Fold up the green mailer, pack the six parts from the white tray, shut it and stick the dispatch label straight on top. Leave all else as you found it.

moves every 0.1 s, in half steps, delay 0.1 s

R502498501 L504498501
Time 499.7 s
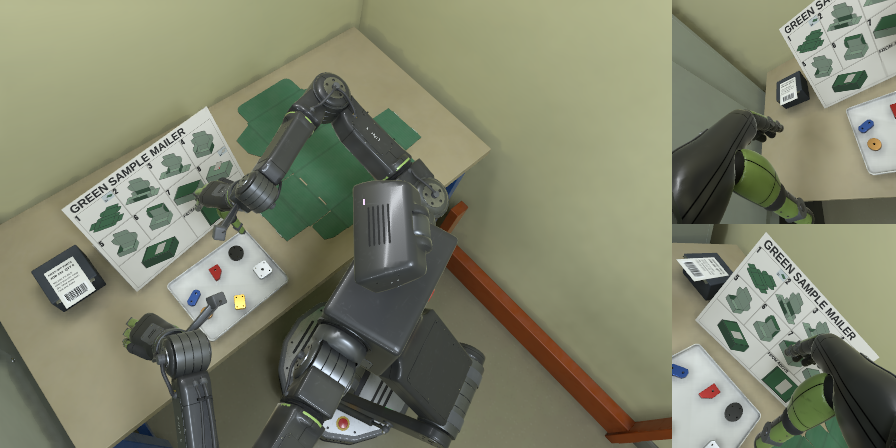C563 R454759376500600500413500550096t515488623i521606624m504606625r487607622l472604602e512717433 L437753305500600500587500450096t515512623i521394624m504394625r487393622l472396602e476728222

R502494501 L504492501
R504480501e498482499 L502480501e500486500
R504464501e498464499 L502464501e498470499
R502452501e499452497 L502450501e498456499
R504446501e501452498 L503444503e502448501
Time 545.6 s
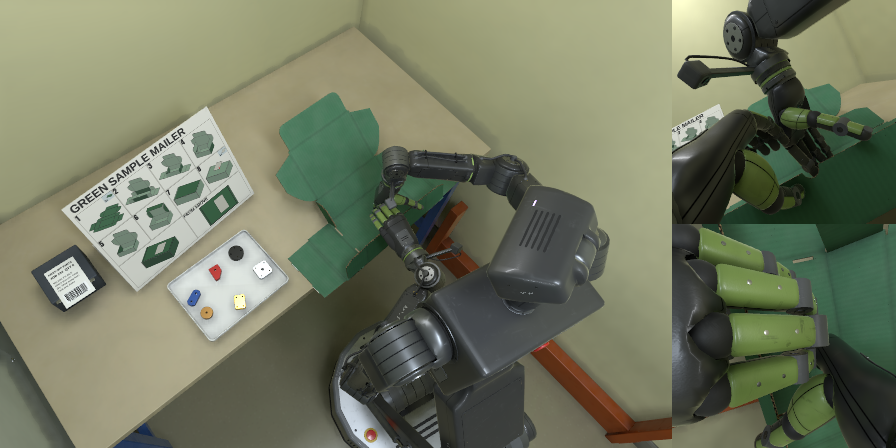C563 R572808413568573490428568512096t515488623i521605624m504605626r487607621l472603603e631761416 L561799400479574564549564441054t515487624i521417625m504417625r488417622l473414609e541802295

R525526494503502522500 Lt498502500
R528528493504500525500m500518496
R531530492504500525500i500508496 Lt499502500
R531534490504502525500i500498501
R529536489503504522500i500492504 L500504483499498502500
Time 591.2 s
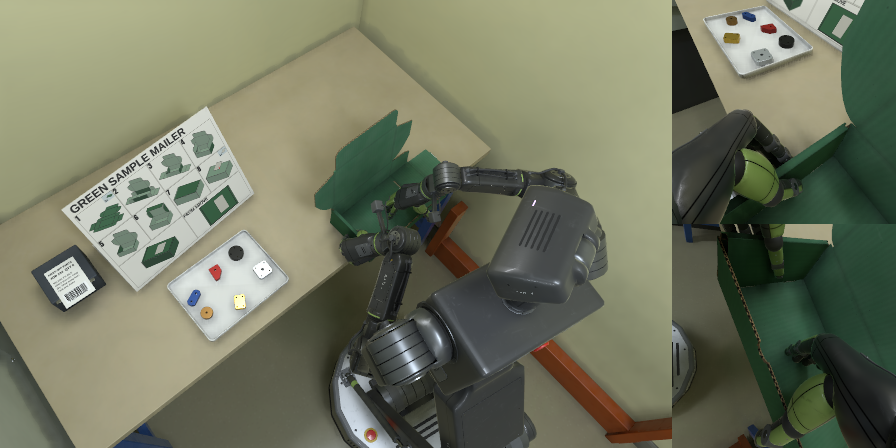C563 R579814412528596496406528521096t515491623i521606624m504605625r487607621l472603603e664766411 L535813392491579561586476544014t515480626i519450625m504452625r488453622l472438609e546802308

Rt500501499
hold
Rt500501500
Rt500499501
Rt500497501
hold
Rt499499499
Rt499501500 Lt499490499i501514494m502516489
Rm505521496 L509498505499506502500t499496500i500506498m501507496
L512496507498506512500t500501500i499499500m500499500r500499500l500499500
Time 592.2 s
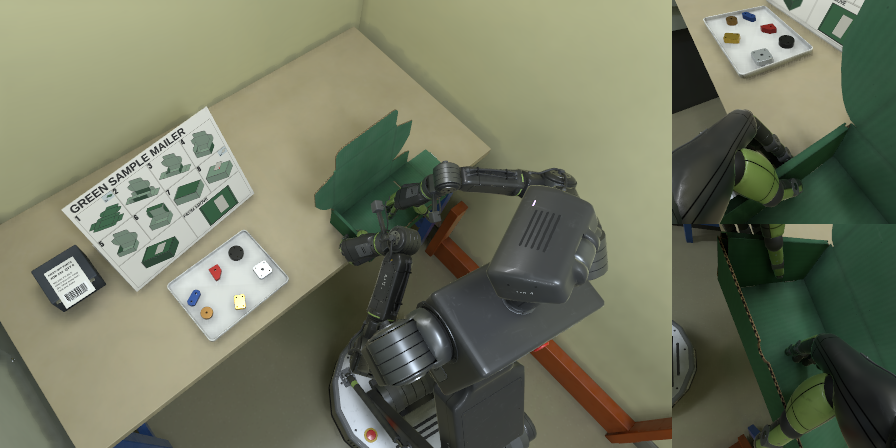C563 R579814412528596496406528521096t515488623i521606624m504606625r487607621l472603603e664766411 L535813392491579561586476544014t515480626i519450625m504452625r488453622l472438609e546802308

L514494507498504518500t500504500i499498500m500497500r500497500l500497500
L512492509496502518500t500506500i499494501m500496500r500495500l500495500
L508494507498502512500t500506499i499484498m500483498r499484501l500490500
Lt500498499i501484497m500483498r500483500l500494500
Lt500492499i502487495m501486498r500487500l500498500
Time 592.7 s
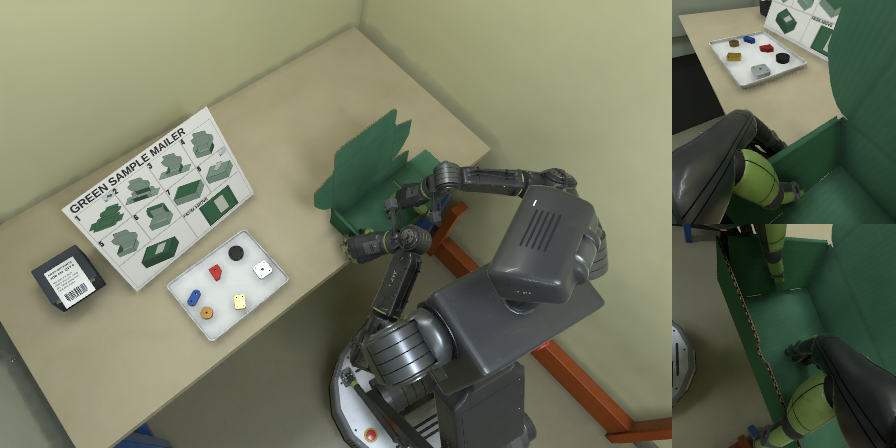C563 R579814412527596496406527521096t516488623i521606624m504606625r487607621l472603603e664766411 L537811393481579558590490543033t515486626i518437627m504438625r487441622l472430609e546801311

Rm504521495 L496500501t499488499i503496499m500497500
Lt499488498i502502501m500502500
Rt499501500 L496500501t500489499i501504502m500503501
Rt499502500 Lt500491499i500503501
Lt500494499i500500501r500502500l501501500
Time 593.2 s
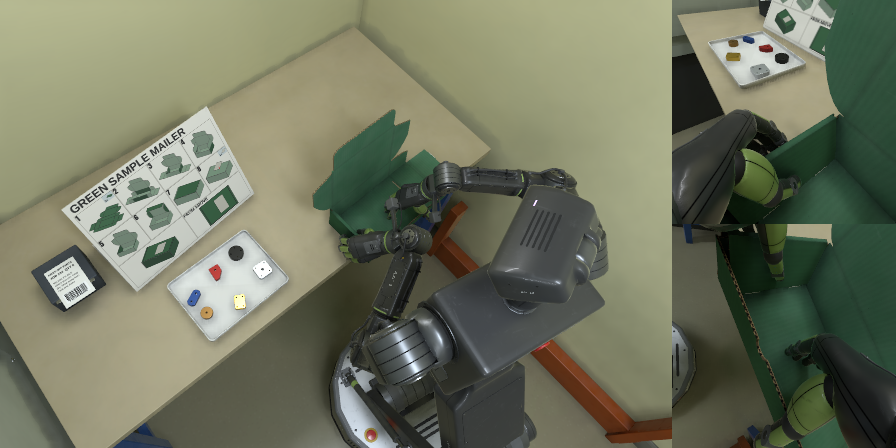C563 R579814412527596496406527521096t515488623i521606624m505608625r487607621l472603603e664767411 L537811393481579558590490543028t515475625i521431625m504432625r488432622l472430609e546801311

Rt500500501m503518496 Lt500500499i500505500m500505500r500506500l501505500
Rt500499500 Lt500502500i500506500
Rt500499500m502517496 Li500502500m500506500r500506500l500505500
Lm500505500r500506500l500504500
Rm502516496 Li500500499m500503500r500506500l500504500
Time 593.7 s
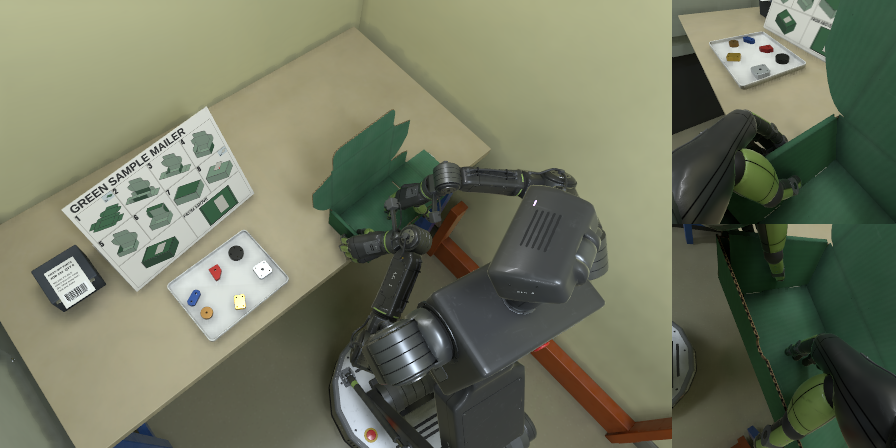C563 R579814412527596496406527520096t515488623i521606624m505608625r487607621l472603603e664767411 L537811393481579558590490543026t516476625i521434626m504437626r488440622l473436609e546801311

Rm502516497 Lt500487497i500510497m500503498r500502499l500504500
Lt501476493i500515496m500505497r500501499
Rm502515497 Lt503469489i499518494m500508496r500502499
Lt502478492i499518494m501508496r500504499
Rm502515498 Lt502481493i499520493m501510496l500502500
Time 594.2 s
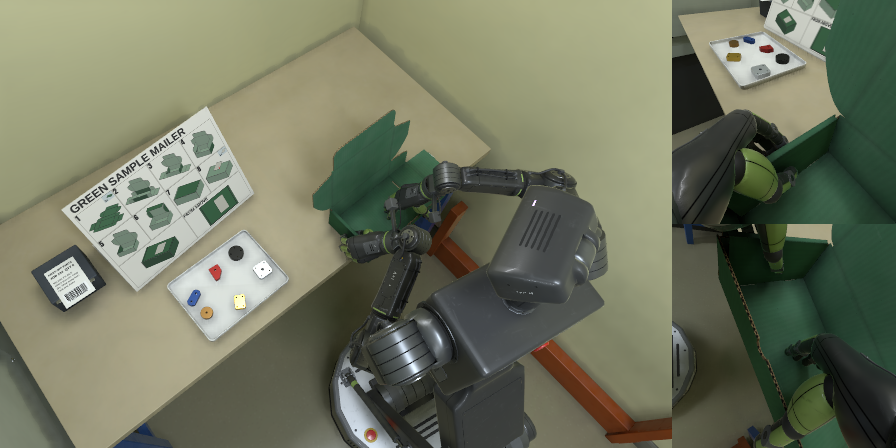C563 R579814412527596496406527520096t515488623i521606624m504608625r487607621l472603603e664767411 L537811393481579558590490543011t516464622i521437625m504440624r487443622l472441609e546801311

Lr501504498
Rt501501500
Rm502515498 Lt502480492
Rt501502500m502514498
Rt500500501 Lr500501500
Rt499499500
hold
hold
Lr500503499
Rm501513498
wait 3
Rm502513498
hold
Rt500501500
Rm502512498
Rt500502500
Rt500500501
Rt500499500
hold
hold
Rm502511499
hold
hold
Rt499500500
hold
Rt499501500m503511499 Lt501481492r501504498
hold
Rt500502500
Rt500502500
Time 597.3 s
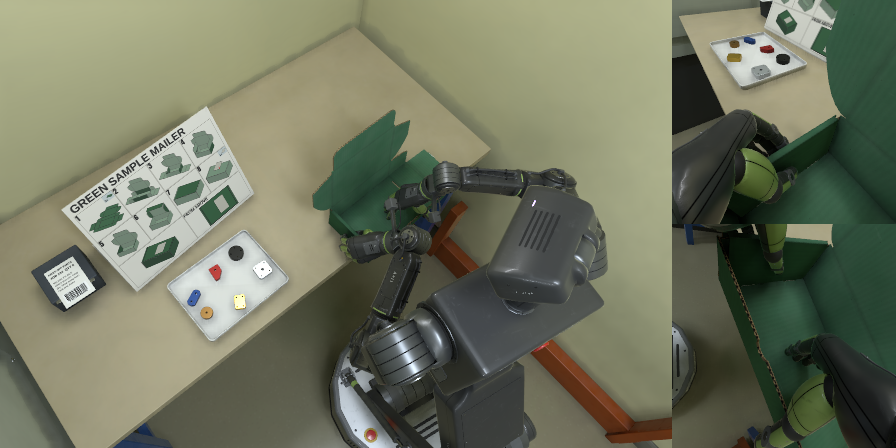C563 R578814412527596496406527520096t515491623i521606624m504607625r487607621l472603603e664767411 L537811392481579558590490543011t516465623i521438625m504441624r488445621l472443609e546801311

Rt501503500m502511499
Rt500501501
Rt500498500m502510499
hold
Rt500499500
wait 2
Rt499501500
R504522495493498485500 Lt501484495i499515495m500508497r500502499
R497512501491496473500t499502500m502510500 Lt501488497i499513496m500507498
R490500505490494464500 Lt500492498i499511497m500506498
R487488506490494464500t499503501 Lt500494499i499510497m500505498r500502499
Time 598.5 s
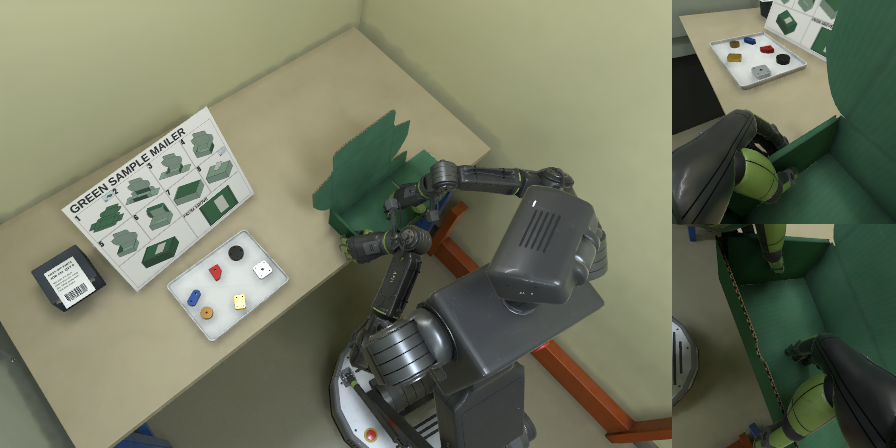C563 R578813412529595496407530520096t515487622i521606624m504607625r487607621l472603603e660766412 L537811392480579558590490543011t516466623i521438625m504441625r488445621l472443609e546801311

R490472505491496471500t499503501m501510499 Lt500495498i500509497r500501499
R497444503t500504501 Lt500496499i500509497m500504498
R506418502t500501500m499497499 Lm500502499r500498501
R513408500499498502500t500498500m498493500 Lt500492498i499509498m500503499l500502500
R515408501501500503500t500497500m499492500 Li499508498
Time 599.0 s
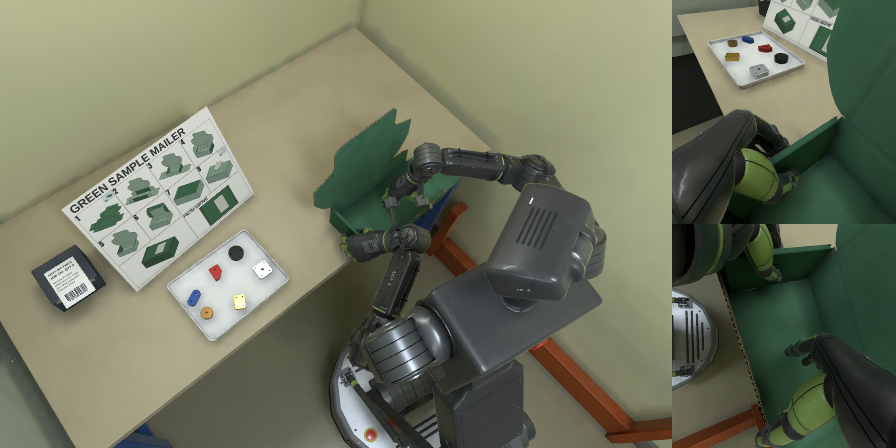C563 R577801413548587492414549515096t515491623i521606624m506615625r487607621l472603603e649761418 L537811393481579558590490543012t516469624i521440625m504443624r488446620l472443609e546801311

R513424500501500503500t500498500m499495500e505462517 Lt499492498
R506444500e507464515
R503470499e503476510 Li500507498m501502500
hold
Lt499492498
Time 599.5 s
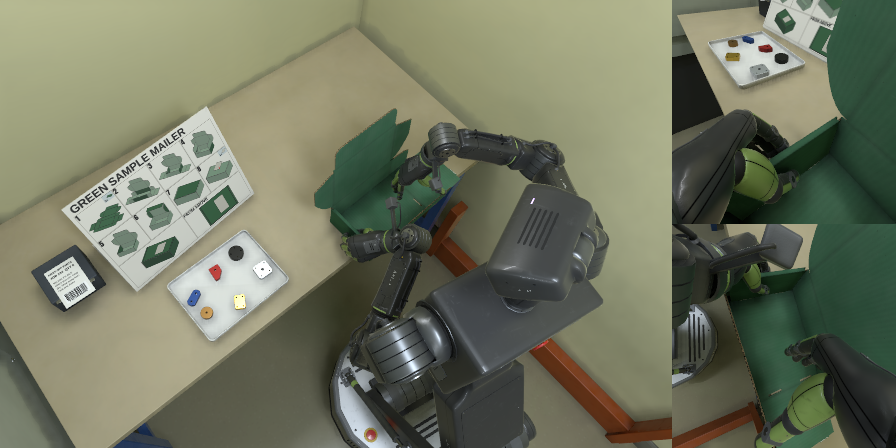C563 R580783414546588493413547514096t515488623i521606624m504606625r487607621l472603603e650751422 L537811393481579558590490543012t516469624i521441625m504444624r488444621l472445609e546801311

hold
R498498499500498500500t500505501i500495501m500494500r500494500l500496502 Lm500501499
R489498500502488507500
R481498499502476511500t500506501i500493501m500494500r500494500l500495502
R478500501503470514500t500505500i500494500m500494500r500494500l500495502
R478500503503468516500t500504500i500495500m500494500r500494500l499495502
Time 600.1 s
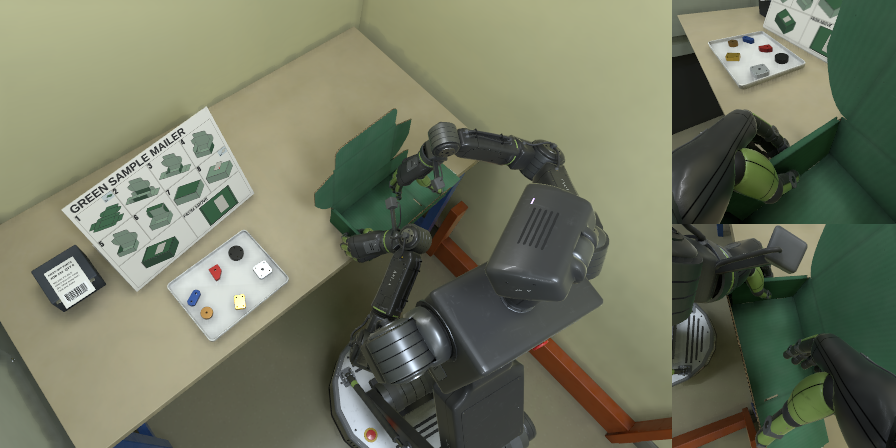C563 R578783414543590497410543506093t515493624i521600625m504600625r487601621l473596606e650752422 L537811393481579558590490543012t516469624i521441625m504443625r488444621l472445609e546801311

R478500503503468516500i500495500m500494500r500494500l499494502
R478498503503468516500i500495500m500494500r500494500l499495501
R478498503503468516500t500501499i500495500m500495500r500494501l500498500
R478500503503468516500t500505500i500495500m500495500r500494501l499501499
R478500503501468515500t500506500i500495500m500495500r500494500l499503498
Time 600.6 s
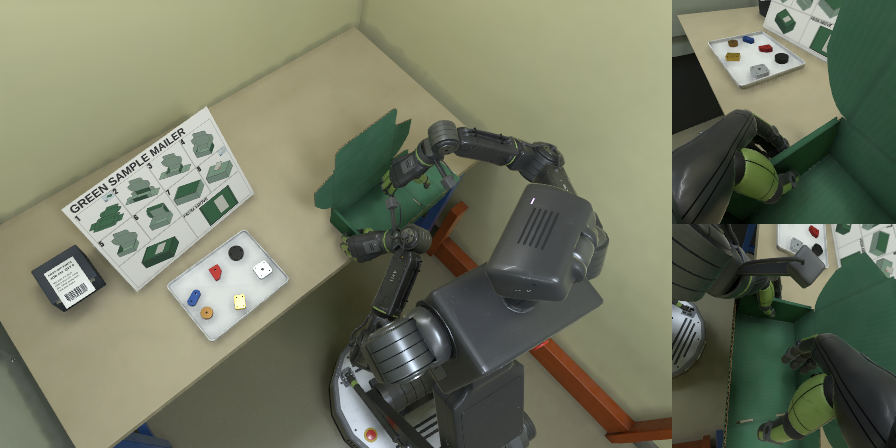C563 R571784416528596511407529478079t515497624i521591625m504591625r487591621l473583611e651753421 L537811393481579558590490543012t516469624i521441625m504443624r488444621l472445609e546801311

R478500503501468515500t500505500i500495500m500495500l499504498
R477500504503468516500t500505500i500495500m500495500r500495500l499504498
R478500503503468516500t500505500i500495500m500495500r500495500l499508498
R478500503503468516500t500505500i500495500m500495500r500495500
R478500503503468516500t500505500i500495500m500495500r500495500
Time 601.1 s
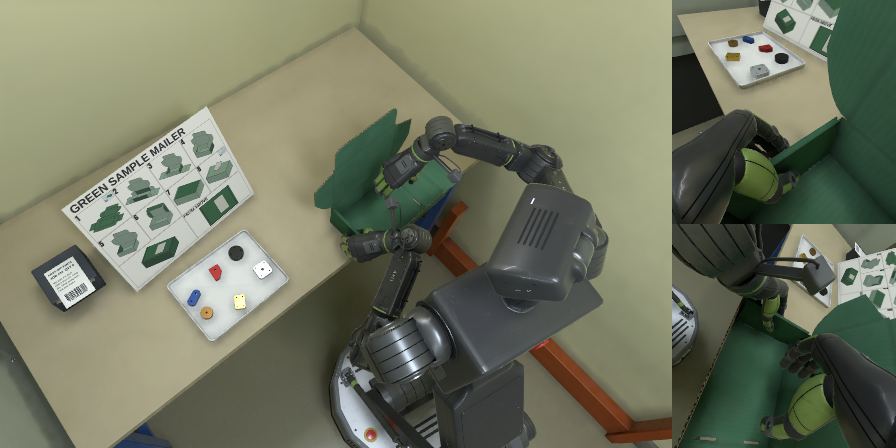C563 R564784418509598518414516451062t515506624i521583625m504583625r487583622l473584611e650755420 L537811393481579558590490543012t516469624i521441625m504443624r488444621l472445609e546801311

R479500505503468514500t500505500i500495500m500495500r500495500
R479500505503468514500t500505500i500495500m500495500r500495500
R479500505503468516500t500505500i500495500m500496500r500495500
R477500504503468516500t500505500i500495500m500496500r500495500
R477500504503468516500t500505500i500495500m500496500r500495500
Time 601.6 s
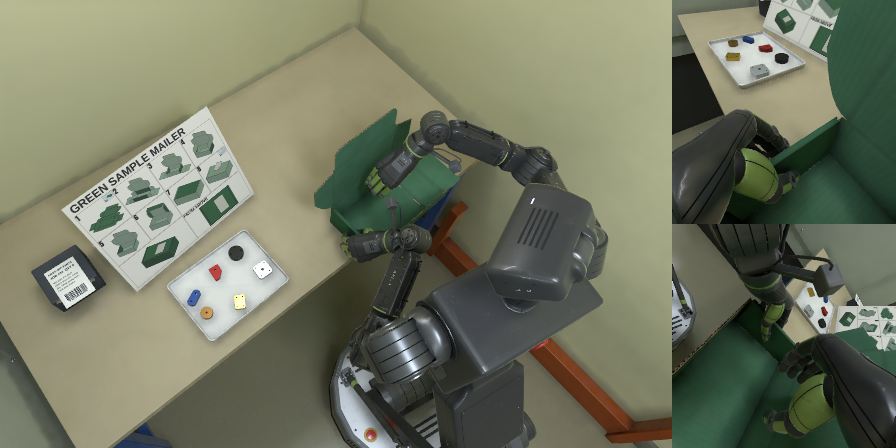C563 R558785420488597520432506427047t515513624i521575625m504576625r487575622l472590609e648757420 L537811393481579558590490543012t516469624i521441625m504443624r488444621l472445609e546801311

R476502502503470516500t500504500i500495500m500496500r500495500
R464504489502472513500t500504500i500495500m500496500r500495500
R452508474502476511500t500504500i500495500m500496500r500495500
R440514455502486505500t500504500i500495500m500496500r500495500
R437518445t500504500i500495500m500496500r500495500
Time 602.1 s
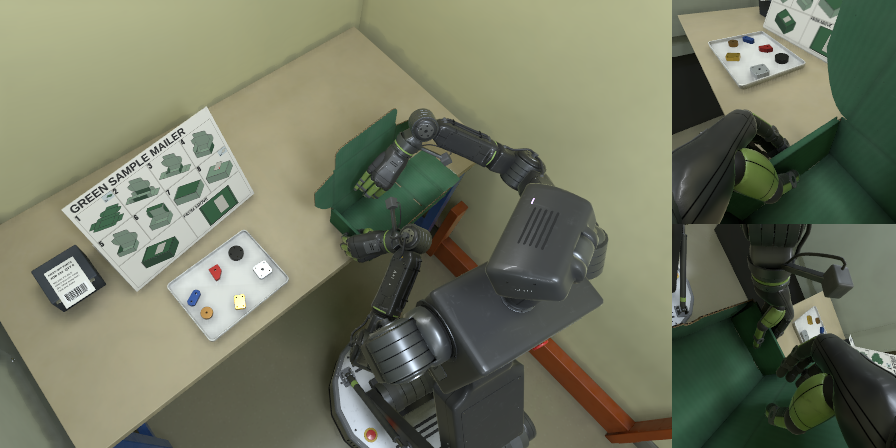C563 R548786418470594515454500411034t515520624i521567625m504569625r487567622l472590609e640759418 L537811393481579558590490543012t516469624i521441625m504443624r488444621l472445609e546801311

R443522445500500500500t500504500i500495500m500496500r500495500
R453528453t500504500i500495500m500496500r500495500
R463528461t500504500i500495500m500496500r500495500
R470522470t500504500i500495500m500496500r500495500
R483512481t500504500i500495500m500496500r500495500
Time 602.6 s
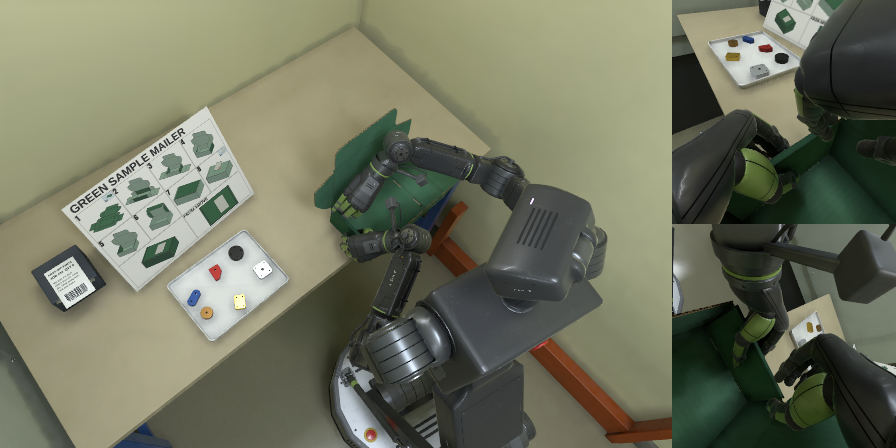C563 R534793405470594515456500410021t515525624i521559626m504563625r488559622l472590609e628764414 L537811393481579558590490543012t516469624i521441625m504443624r488444621l472445609e546801311

Rt500505500i500494500m500496500r500495500
Rt500504500i500494500m500496500r500495500
Rt500504500m500496500
Rt500504500m500495500
Rt500505500m500495500
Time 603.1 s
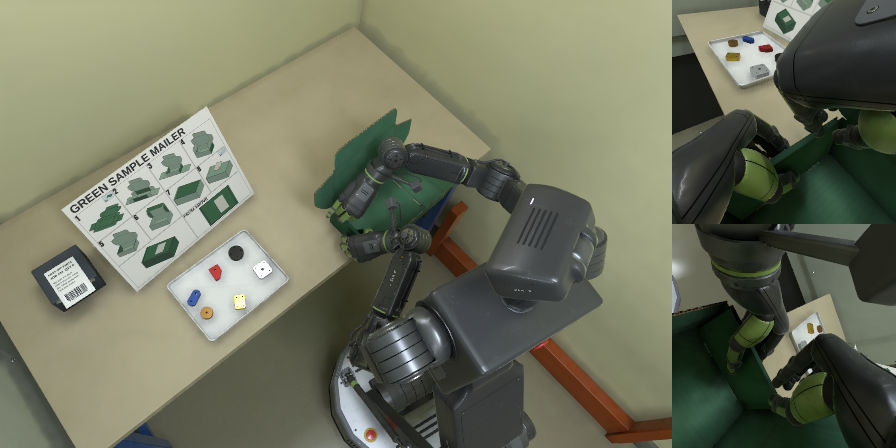C563 R531795403470594515456500410008t515531624i521552626m504557625r488552622l472590609e626765413 L537811393481579558590490543012t516469624i521441625m504443624r488444621l472445609e546801311

Rt499505500m500495500 Lm499500500
Rt499505500
Rt500505500
Rt500505500
Rt500502499i500499499
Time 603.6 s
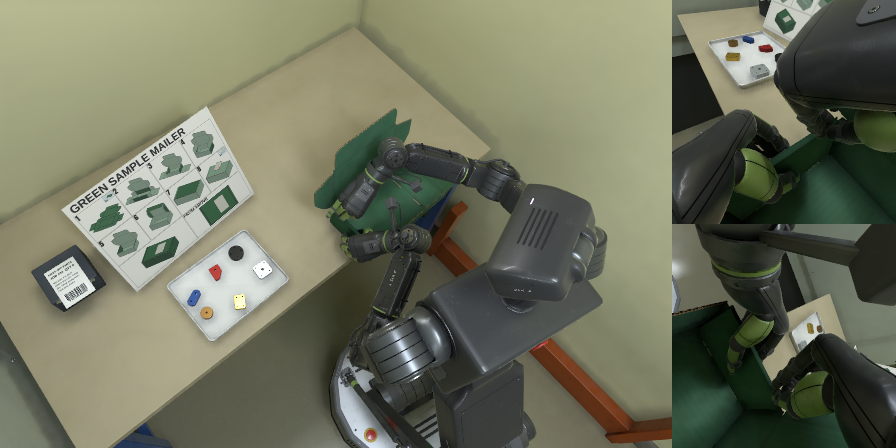C563 R531795403470594515456500410000t515538625i521551626m504550625r488551622l472590609e626765413 L537811393481579558590490543012t516469624i521441625m504443624r488444621l472445609e546801311

Rt501509497i500495498m500498499
Rt502518492i499489495m500495497
Rt504528486i499484493m501493496l501499500
R501504498
R499516496l500499500
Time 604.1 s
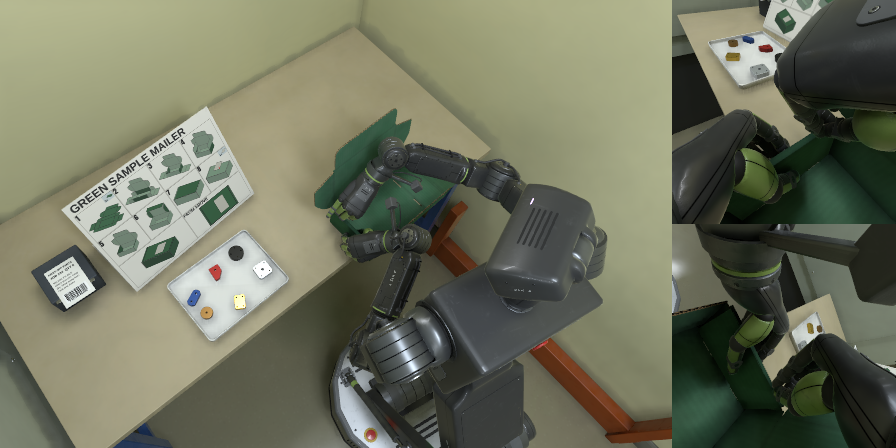C563 R531795403470594515456500410000t514544623i519551625m504549624r488551622l472590609e626765413 L537811393481579558590490543012t516469624i521441625m503443624r488444621l472445609e546801311

R499522496i502482492l500498501
R503520499i503482492
R506518500
Rl501501500 Lt498491498i500506498m501501500
hold
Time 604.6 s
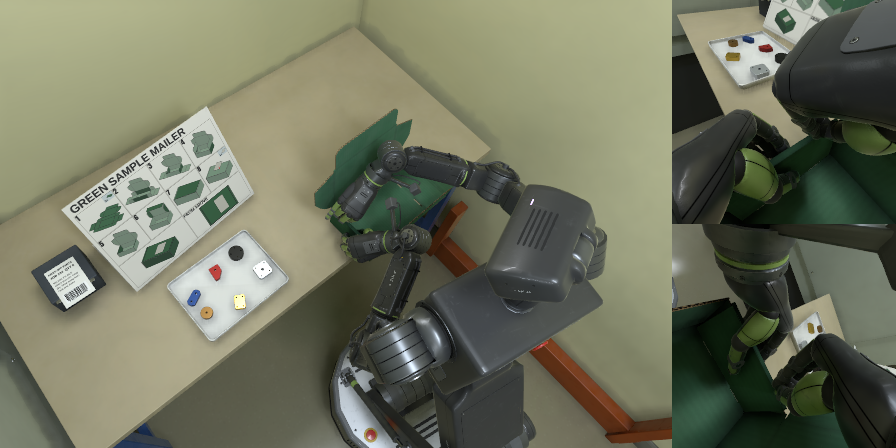C563 R531797402468594515456499410000t514545623i520551626m505549624r488551622l472588610e627766413 L537811393481579558590490543012t516470624i521441625m503443624r488444621l472445609e546801311

Rm500493497
hold
Lt499483494i499510496m500503498r500501500
Lt501473489i499515494m500506497r500502499
Lt501472489i499515494
Lt501472489i499516494m500507498r500502499l500501500
Lr500501500
hold
